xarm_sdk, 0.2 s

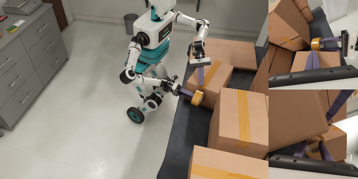R 567 -306 121, 100 3 -3, 4 -48 88, 49. L 563 -236 193, 45 -56 -70, -90 -29 -34, 0. Base. Camera 861 -1326 1248, -44 54 -71, 81 58 -6
right.set_servo_cartesian([567.1, -305.6, 121.4, 92.2, -28.5, 90.6])
right.set_gripper_position(328)
left.set_servo_cartesian([563.0, -235.8, 193.3, -154.2, -39.2, -89.0])
left.set_gripper_position(0)
base.move(0.0, 0.0, 0.0)

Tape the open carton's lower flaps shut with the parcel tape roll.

right.set_servo_cartesian([566.2, -305.7, 105.7, 94.5, -40.5, 89.3])
right.set_gripper_position(533)
left.set_servo_cartesian([563.2, -234.9, 182.4, -154.6, -38.5, -88.6])
left.set_gripper_position(33)
base.move(0.1, 0.0, 0.0)
